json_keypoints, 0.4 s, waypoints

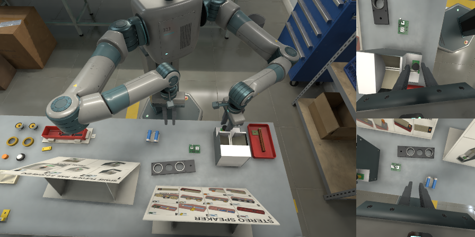R 434 -216 176, 14 -9 -99, -52 -85 0, 24. L 563 19 115, 0 -1 -100, -96 28 0, 39. Base. Camera 823 -392 919, -45 25 -86, 50 87 0
{"right": {"points": [416.4, -205.7, 294.2, 444.9, -197.5, 175.9, 422.3, -234.7, 175.9]}, "left": {"points": [562.9, 20.2, 234.7, 534.5, 27.3, 114.6, 590.9, 10.7, 114.7]}, "base": [0.0, 0.0, 0.000]}

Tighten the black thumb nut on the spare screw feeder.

{"right": {"points": [416.4, -205.7, 294.2, 444.8, -197.7, 175.9, 422.4, -234.5, 175.9]}, "left": {"points": [562.1, 19.0, 234.7, 538.3, 1.6, 114.8, 586.4, 35.4, 114.7]}, "base": [0.1, 0.0, 0.000]}
